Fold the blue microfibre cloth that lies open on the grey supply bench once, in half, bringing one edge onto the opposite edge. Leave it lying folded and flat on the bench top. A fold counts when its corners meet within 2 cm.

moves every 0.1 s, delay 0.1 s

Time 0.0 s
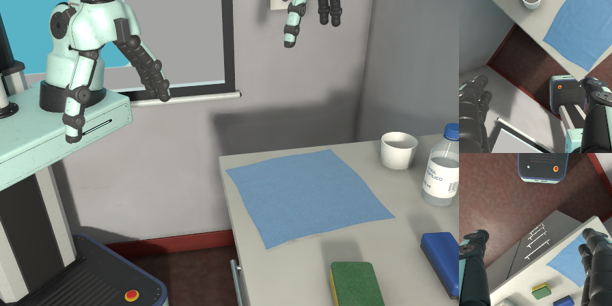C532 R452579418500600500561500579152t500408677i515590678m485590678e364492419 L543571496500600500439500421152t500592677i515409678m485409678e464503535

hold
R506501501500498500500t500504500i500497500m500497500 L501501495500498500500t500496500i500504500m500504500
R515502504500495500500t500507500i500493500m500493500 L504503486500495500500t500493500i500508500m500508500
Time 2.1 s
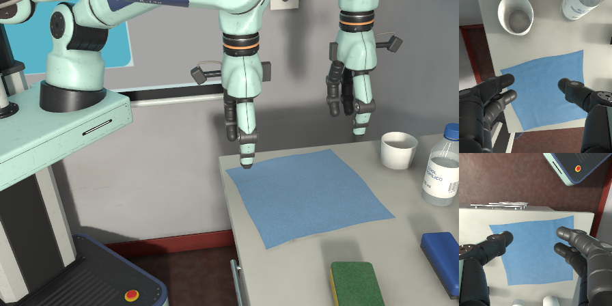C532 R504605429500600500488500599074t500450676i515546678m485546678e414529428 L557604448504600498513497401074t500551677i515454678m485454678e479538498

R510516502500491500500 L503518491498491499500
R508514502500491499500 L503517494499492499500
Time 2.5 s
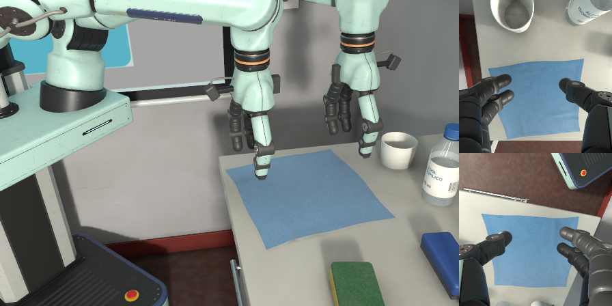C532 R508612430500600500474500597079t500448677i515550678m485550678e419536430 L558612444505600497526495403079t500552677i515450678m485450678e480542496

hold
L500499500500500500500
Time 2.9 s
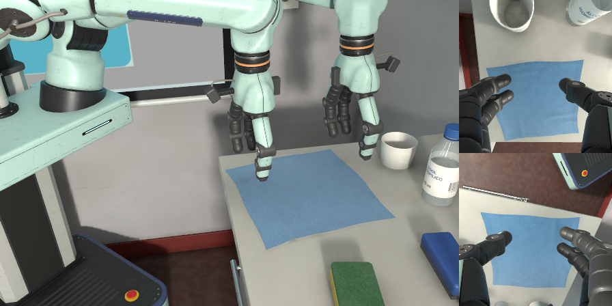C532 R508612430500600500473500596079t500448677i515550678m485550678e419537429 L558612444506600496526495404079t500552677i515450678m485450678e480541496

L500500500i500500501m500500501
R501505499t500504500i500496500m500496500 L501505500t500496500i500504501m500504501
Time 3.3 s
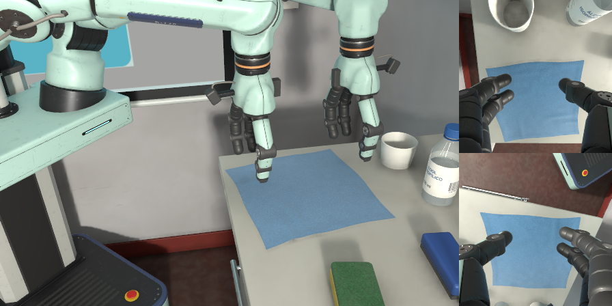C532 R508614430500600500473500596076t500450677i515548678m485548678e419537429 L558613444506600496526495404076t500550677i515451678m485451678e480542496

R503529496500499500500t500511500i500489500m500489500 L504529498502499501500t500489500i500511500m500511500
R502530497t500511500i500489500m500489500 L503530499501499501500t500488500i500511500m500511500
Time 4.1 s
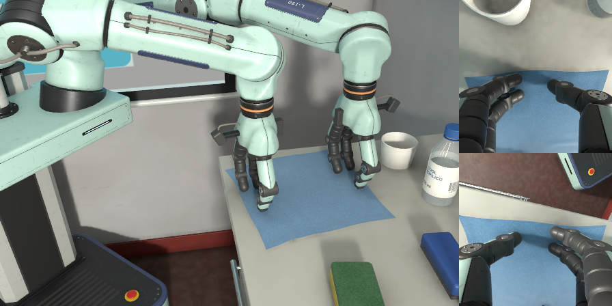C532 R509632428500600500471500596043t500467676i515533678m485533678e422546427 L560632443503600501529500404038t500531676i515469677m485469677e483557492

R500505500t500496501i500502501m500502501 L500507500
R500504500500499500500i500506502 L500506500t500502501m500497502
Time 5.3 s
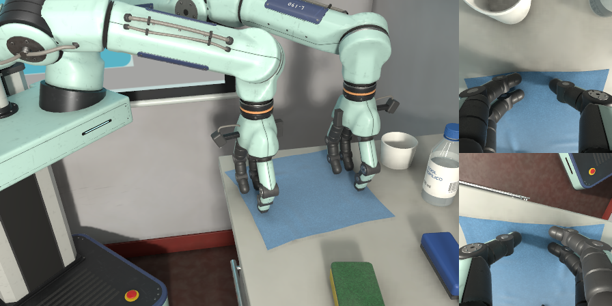C532 R509632428500600500471500596044t500465677i515531678m485533678e422546427 L560632443503600501529500404043t500534677i515467678m485469678e483558491

Rt500505500i500495500m500495500 Lt500494500i500505500m500505500
Rt500505500i500495500m500495500 Lt500494500i500506500m500505500
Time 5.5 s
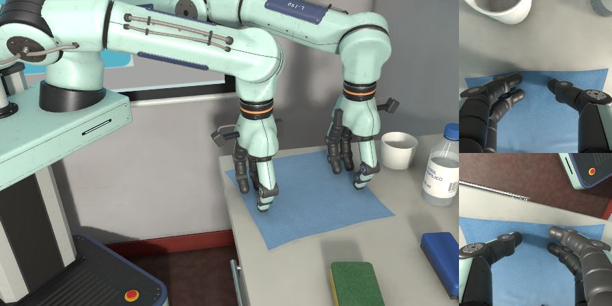C532 R509632428500600500471500596040t500468677i515530678m485531678e422546427 L560632444503600501529500404037t500531677i515470678m485471678e483558491

Rt500505500i500496500m500495500 Lt500494500i500506500m500505500
Rt500505500i500496500m500495500 Lt500494500i500505500
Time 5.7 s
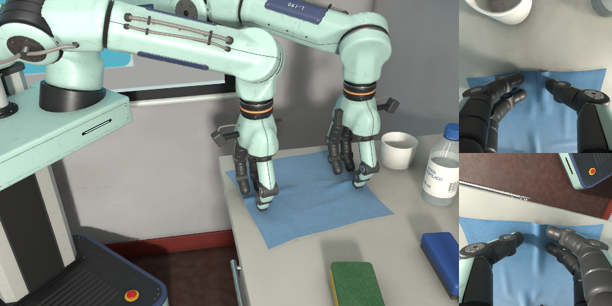C532 R509632428500600500471500596035t500470677i515526678m485528678e422546427 L560632444503600501529500404032t500528677i515473678m485473678e483559491

Rt500505500i500496500m500495500 Lt500494500i500506500m500504501
Rt500505500i500496500m500495500 Lt500494500i500505500m500504501
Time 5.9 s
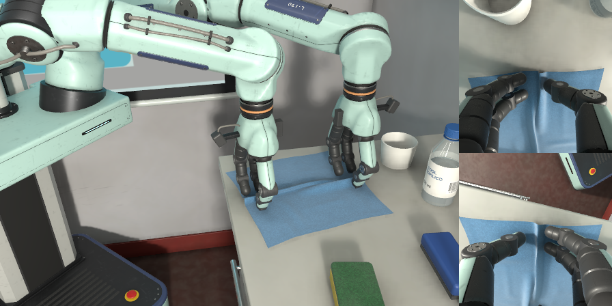C532 R509632428500600500471500596029t500473677i515524678m485525678e422546427 L560632443503600501529500404025t500524677i515476678m485476678e483558491

Rt500505500i500496500m500496500 Lt500494500i500505500m500504501
Rt500504500i500496500m500496500 Lt500494500i500505500m500504500
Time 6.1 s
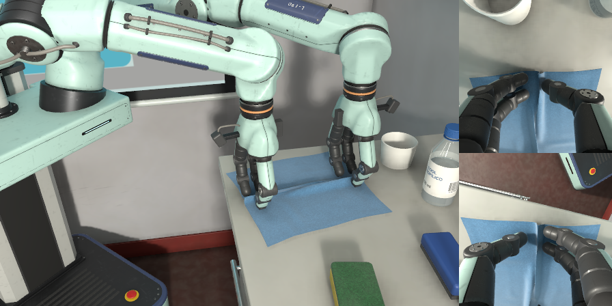C532 R509632428500600500471500596023t500476676i515522677m485522678e422546427 L560632443503600501529500404018t500520677i515480678m485479678e483558491

Rt500504500m500496500 Lt500495500i500505500m500504500
Rt500504501i500497501m500496501 Lt500495500i500505500m500504500
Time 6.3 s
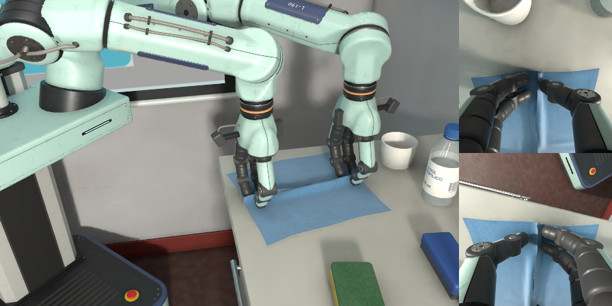C532 R509633428500600500471500596018t500479676i515519677m485520678e422546427 L560632444503600501529500404012t500517677i515482678m485482678e483558491

Rt500504501i500497501m500496501 Lt500495500i500505500m500504501
Rt500504500i500496500m500496500 Lt500495500i500505500m500504501
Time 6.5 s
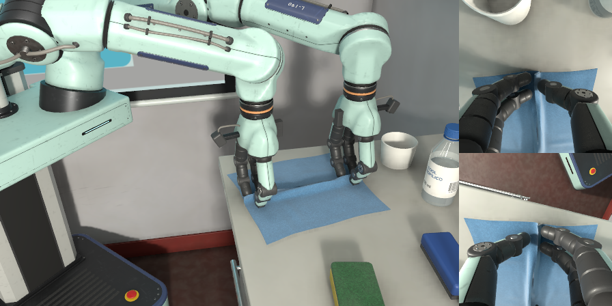C532 R509632428500600500471500596014t500481676i515518677m485517678e422546427 L560632443503600501529500404006t500514677i515485678m485484677e483558491

Rt500505500i500495500m500495500 Lt500495500i500505500m500504501
Rt500505500i500495500m500495500 Lt500495500i500505500m500504500
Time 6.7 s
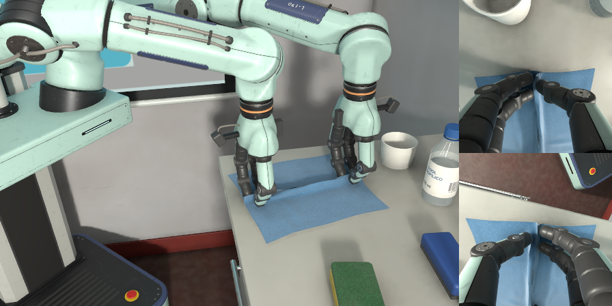C532 R509632428500600500471500596009t500484677i515516678m485515678e422546427 L560632443503600500529500404001t500511677i515488678m485487678e483558491

Rt500504500m500495500 Lt500495500i500505500m500504500
Rt500504500i500496500m500495500 Li500506499m500504500
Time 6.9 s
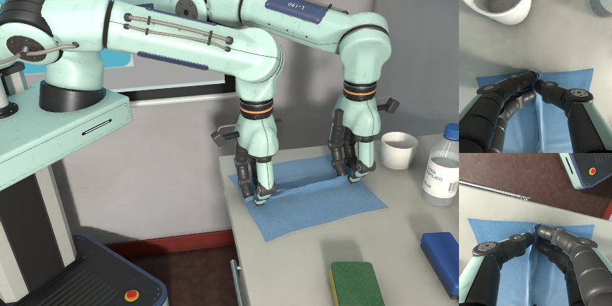C532 R509632428500600500471500596003t500487676i515512678m485512678e422546427 L560632443503600501529500404000t500508677i515490679m485489678e483558491

Rt500504500i500496500m500495500 Lt500500499i500502499m500505500
Ri500496500m500495500 Lt500500499m500506500
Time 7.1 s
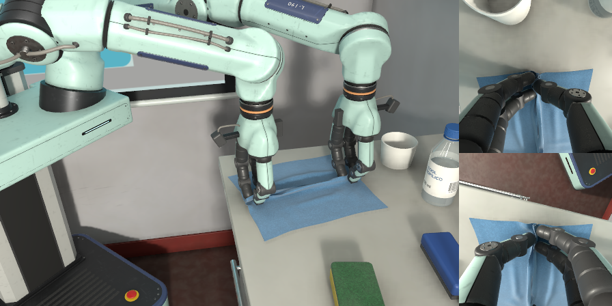C532 R509632428500600500471500596000t500489676i515510678m485509678e422546427 L560632443503600501529500404000t500507677i515490679m485490678e483558491

Rt500501500i500496500m500495500 Lt500497499i500503499m500501500
Rt500499500i500495500m500495500 Lt500486494i500511495m500507496
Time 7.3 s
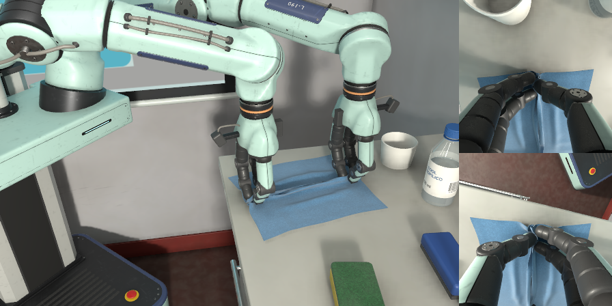C532 R509632428500600500471500596000t500490677i515508678m485508678e422546427 L560632444503600501529500404000t500509677i515491679m485492678e483558491

Ri500495500m500499500 Lt500477488i500518492m500514492
Rt500506497i500496498m500495497 Lt500472484i500522489m500520490
Rt500517493i500489495m500488494
Rt500526487i500483491m500480490
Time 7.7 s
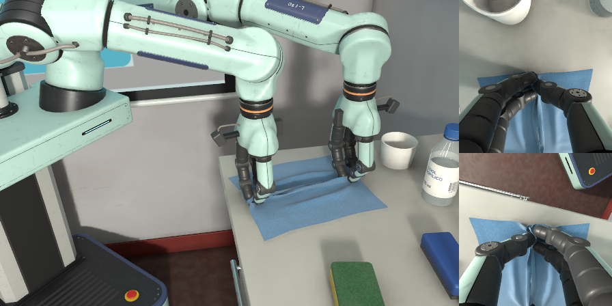C532 R509632429500600500471500596000t500489677i515506678m485506678e422546427 L560632443503600500529499404000t500507676i515492678m485492677e483558491

Rt500527486i500481490m500479490
hold
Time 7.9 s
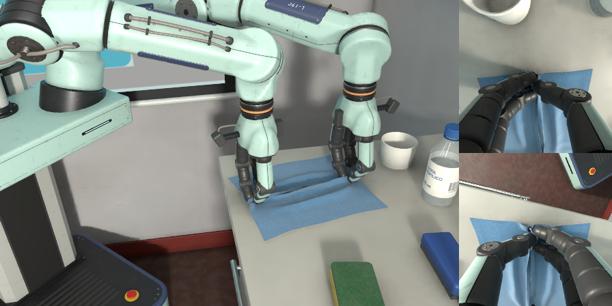C532 R509632428500600500471500596000t500491676i515506678m485506678e422546427 L560632443503600500529499404000t500506676i515492678m485492677e483558491

R499500499t500525486m500479489 L500500500499501499500
R499493499500501501500 L500493500497501498500
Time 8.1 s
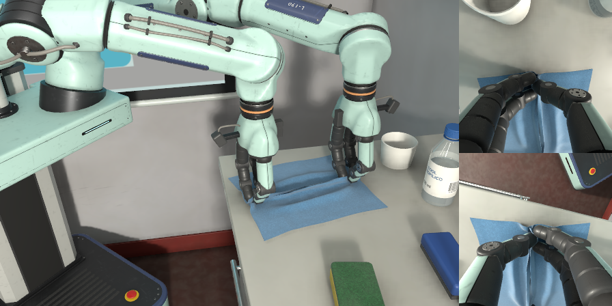C532 R509632428500600500471500596000t500491676i515506678m485505678e422546427 L560632443503600500529499404000t500506676i515492678m485492677e483558491

R501480496 L501480497496500497500
R502467492 L502467493496500496500
